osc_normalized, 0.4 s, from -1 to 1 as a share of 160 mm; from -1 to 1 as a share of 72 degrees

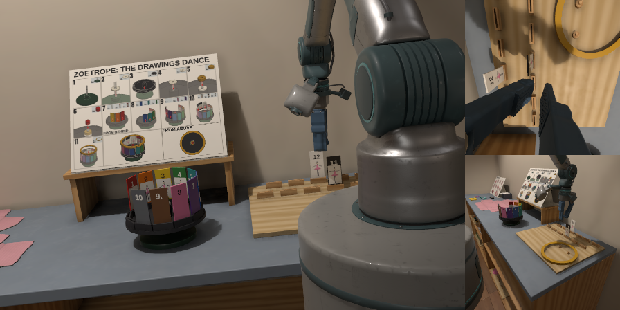R 660 43 885, -1 1 -100, -96 27 1, 15. Base. Camera -696 223 1213, 97 4 -23, 1 -99 -11

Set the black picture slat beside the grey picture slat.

[0.113, -0.195, -0.046, 0.000, 0.005, 0.176, 0.67, 0.000, 0.000, 0.000]
